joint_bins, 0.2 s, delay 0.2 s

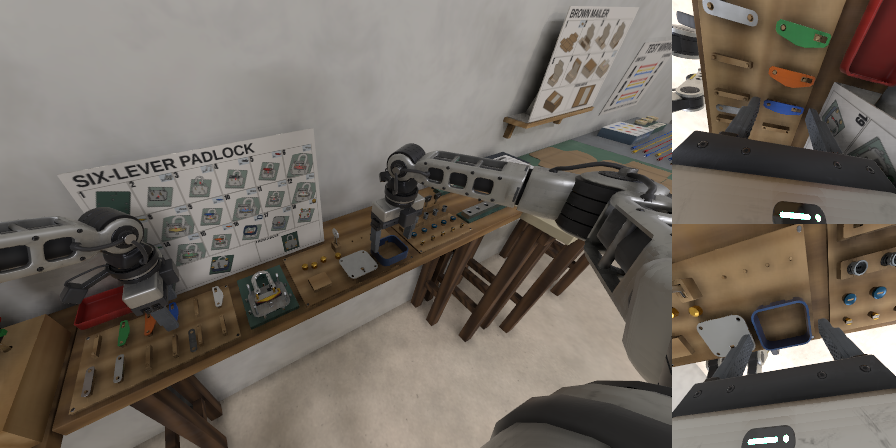R joints 66 58 -74 86 -102 84 -157, 476 -355 55, 0 0 -100, 6 -100 0, 91. L joints 93 25 -118 77 -80 64 -37, 513 147 32, 0 0 -100, 100 6 0, 64. Torso joints 406. Base. Camera 117 -36 489, 70 -32 -64, -42 -91 0

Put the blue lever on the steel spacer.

128 128 128 128 128 128 128 211 128 128 128 128 128 128 128 149 128 128 128 128
